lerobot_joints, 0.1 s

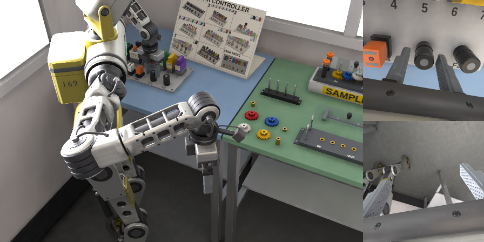R joints 50 104 -34 110 105 -103 12, 290 -475 352, 0 0 -100, 0 -100 0, 110. L joints 33 100 -86 129 58 -46 90, 192 398 49, 0 0 -100, 74 -67 0, 42. Torso joints 484. Base. Camera 178 -1261 1232, 6 74 -67, 99 -11 -4
{"right_j1.pos": 50.3, "right_j2.pos": 104.3, "right_j3.pos": -33.7, "right_j4.pos": 109.8, "right_j5.pos": 104.7, "right_j6.pos": -103.1, "right_j7.pos": 11.8, "right_grip.pos": 100, "left_j1.pos": 33.4, "left_j2.pos": 100.1, "left_j3.pos": -85.8, "left_j4.pos": 128.9, "left_j5.pos": 58.3, "left_j6.pos": -45.8, "left_j7.pos": 90.1, "left_grip.pos": 38, "t1.pos": 484.3, "forward.pos": 0.0, "left.pos": 0.0, "turn_left.pos": 0.0}

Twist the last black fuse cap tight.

{"right_j1.pos": 50.3, "right_j2.pos": 104.2, "right_j3.pos": -33.7, "right_j4.pos": 109.8, "right_j5.pos": 104.8, "right_j6.pos": -103.0, "right_j7.pos": 11.8, "right_grip.pos": 100, "left_j1.pos": 34.4, "left_j2.pos": 100.0, "left_j3.pos": -86.6, "left_j4.pos": 128.9, "left_j5.pos": 58.4, "left_j6.pos": -46.0, "left_j7.pos": 111.9, "left_grip.pos": 38, "t1.pos": 484.3, "forward.pos": 0.1, "left.pos": 0.0, "turn_left.pos": 0.0}
